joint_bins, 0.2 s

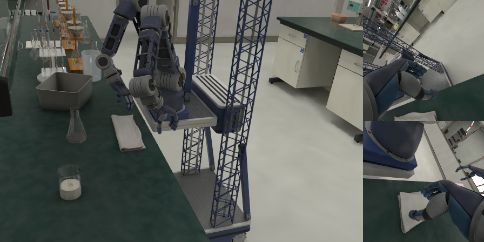R joints -38 22 -4 129 58 49 -140, 419 148 921, -2 2 -100, -60 80 3, 50, tips 13 8 104, 18 71 105, 3 71 105, -11 71 102. L joints 46 27 -17 104 -18 77 143, 331 512 983, 0 0 -100, 95 31 0, 50, tips 13 -8 104, 18 -70 106, 3 -71 105, -11 -71 102. Torso joints 505. Camera 726 1671 1641, -32 -83 -45, -94 33 7

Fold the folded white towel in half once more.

131 124 129 137 150 115 131 159 128 128 128 128 128 128 128 128 128 128 128 128 137 135 123 112 133 138 124 159 128 128 128 128 128 128 128 128 128 128 128 128 128
